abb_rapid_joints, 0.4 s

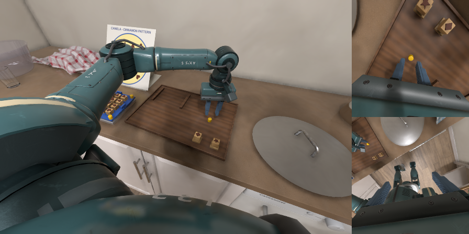R joints 161 28 -116 85 -30 109 -127, 323 -140 1361, 0 0 -100, 0 -100 0, 110. L joints 89 37 -90 89 -91 89 86, 510 179 974, 0 0 -100, -56 83 0, 30. Torso joints 415. Base. Head 37 44. Camera 95 49 1346, 57 43 -70, 60 -80 0
T_ROB_R: MoveAbsJ [161.4,27.5,-115.8,85.3,-30.3,108.9,-126.9], vmax, fine, tool0;
T_ROB_R: g_MoveTo 110.0;
T_ROB_L: MoveAbsJ [89.3,37.4,-90.3,89.2,-90.8,89.3,86.0], vmax, fine, tool0;
T_ROB_L: g_MoveTo 29.5;
Set_torso [414.9];
Set_base [0.0,0.0,0.0];
Set_head [36.7,44.3];

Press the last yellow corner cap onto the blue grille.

T_ROB_R: MoveAbsJ [161.4,27.5,-115.8,85.2,-30.4,108.9,-126.9], vmax, fine, tool0;
T_ROB_L: MoveAbsJ [88.0,37.7,-90.7,89.0,-91.3,88.1,85.1], vmax, fine, tool0;
